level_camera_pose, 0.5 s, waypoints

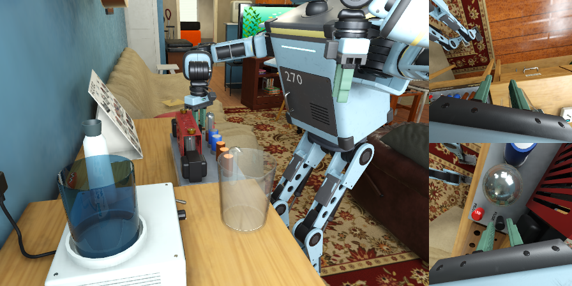R -56 398 1082, 0 100 0, -64 0 -76, 27. L 283 163 648, 0 100 0, -15 0 -99, 38. Base. Camera 496, 0 40 92, 100 -1 0
R486600520500600500436500424027 L571541412500600500485500401038 B500500500

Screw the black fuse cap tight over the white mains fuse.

R486599521500600500546500411027
